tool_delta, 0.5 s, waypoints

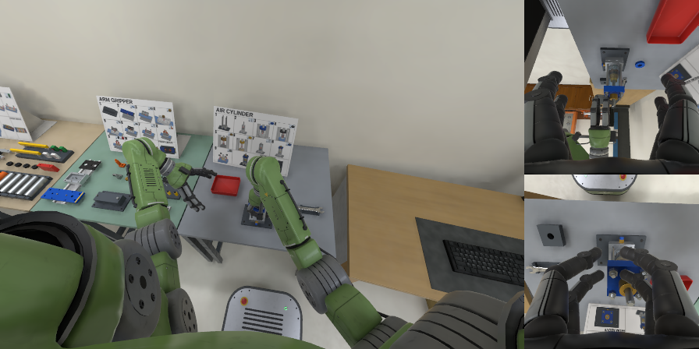R 3 668 313, 0 100 0, -100 0 9, 23, tips 19 -20 147, 18 19 147, -18 20 147, -18 -19 147. L -216 629 379, 64 76 -10, 15 0 99, 126, tips 18 74 147, 18 -74 147, -18 -74 147, -18 74 147. Base. Camera 831, 0 81 59, 100 0 0

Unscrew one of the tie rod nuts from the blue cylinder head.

R498502502500500500499t500500500i500500500m500500500r500500500 L500500500 B500500500
